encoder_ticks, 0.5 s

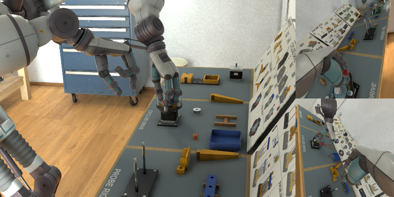R joints 86 86 -48 130 78 -52 3, 615 -334 258, 32 -6 -95, 73 65 20, 11, tips 22 36 153, 23 81 155, 9 54 92. L joints 150 20 -136 113 66 -24 68, 679 -66 115, -1 0 -100, -74 67 1, 27, tips 22 -34 153, 34 -81 155, 9 -82 154. Torso joints 441. Base. Camera 950 -1467 691, -21 90 -37, 98 22 -4
3027,3024,1501,3528,2938,1456,2083,11,22,36,153,23,81,155,9,54,92,3752,2271,498,3329,2804,1774,2824,27,22,-34,153,34,-81,155,9,-82,154,441,0,0,2048

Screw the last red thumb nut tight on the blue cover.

3025,3022,1500,3527,2936,1456,2083,12,22,35,153,23,80,155,8,54,93,3699,2209,601,3341,2790,1336,3350,26,22,-35,153,34,-81,154,9,-82,155,443,0,0,2048
